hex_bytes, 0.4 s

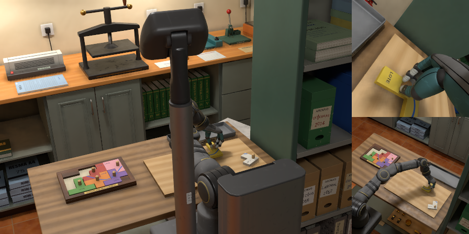R 119 952 1674, 0 100 0, 99 0 14, 7, tips 13 29 104, 18 48 105, 4 49 105. Base. Camera 1851, -2 44 90, 100 5 0

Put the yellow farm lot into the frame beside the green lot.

7FE8087B6800800800FFF800800800800800800800800800800800800
